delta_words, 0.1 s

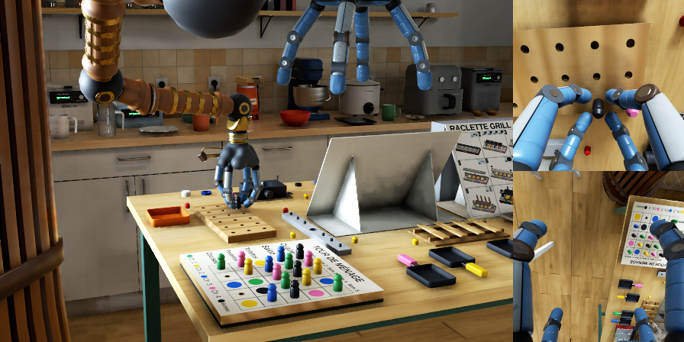R 148 74 966, 0 100 0, 32 0 95, 195, tips 0 -110 179, 109 0 179, 0 109 179, -109 0 179. L -54 506 1782, 0 100 0, -91 0 42, 37, tips 0 28 179, 28 0 178, 0 -28 178, -28 0 178. Camera 551, 0 23 97, 100 0 0

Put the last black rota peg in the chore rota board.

R right 0 tipaway 0 L right 0 close 1t500498500i500500500m500501500r501500500
